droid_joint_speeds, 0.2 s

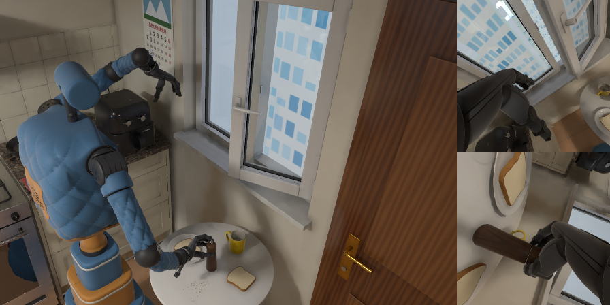R joints -4 47 -50 79 -106 -36 76, 397 -371 856, 83 -44 -34, 46 89 0, 39, tips 16 18 124, 26 74 125, 6 74 124, -15 73 121. L joints 109 8 -62 94 72 -115 77, 432 -7 1479, 0 0 -100, -100 0 0, 96, tips 17 13 122, 29 -106 123, 6 -107 125, -18 -107 121. Torso joints 565. Camera -415 -1329 2221, 57 61 -55, 75 -66 5

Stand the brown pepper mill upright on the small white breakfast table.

[0.03, -0.04, -0.03, -0.07, -0.05, -0.02, 0.05, 0.75, 0.000, 0.000, 0.000, 0.000, 0.000, 0.000, 0.000, 0.000, 0.000, 0.000, 0.000, 0.000, 0.00, 0.00, 0.00, 0.00, 0.00, 0.00, 0.00, 0.00, 0.000, 0.000, 0.000, 0.000, 0.000, 0.000, 0.000, 0.000, 0.000, 0.000, 0.000, 0.000, 0.000]
